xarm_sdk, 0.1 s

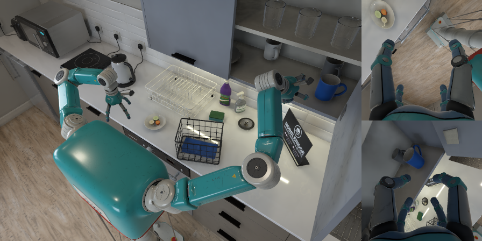R 614 -436 638, 77 -28 -58, -54 20 -82, 61, tips 0 -37 123, 38 0 123, 0 37 123, -37 0 123. L 271 277 396, 0 0 -100, 0 -100 0, 126, tips 0 73 123, 73 0 123, 0 -73 123, -73 0 123. Camera -227 -596 1326, 50 46 -74, 62 -78 -6
right.set_servo_cartesian([613.8, -436.2, 638.1, -125.3, 0.2, -110.2])
right.set_gripper_position(413)
right.move_thumb(0.0, -37.4, 123.2)
right.move_index(37.6, 0.0, 123.1)
right.move_middle(0.0, 37.3, 122.9)
right.move_ring(-37.2, 0.0, 122.7)
left.set_servo_cartesian([271.3, 277.3, 396.1, 180.0, 0.0, 0.0])
left.set_gripper_position(850)
left.move_thumb(0.0, 72.7, 123.1)
left.move_index(72.8, 0.0, 123.1)
left.move_middle(0.0, -72.8, 123.1)
left.move_ring(-72.8, 0.0, 123.1)

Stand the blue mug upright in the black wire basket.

right.set_servo_cartesian([626.8, -441.1, 648.8, -125.0, 0.1, -110.2])
right.set_gripper_position(417)
right.move_thumb(0.0, -37.6, 123.3)
right.move_index(37.8, 0.0, 123.3)
right.move_middle(0.0, 37.7, 122.9)
right.move_ring(-37.6, 0.0, 122.8)
left.set_servo_cartesian([271.1, 277.2, 396.3, 180.0, 0.0, 0.0])
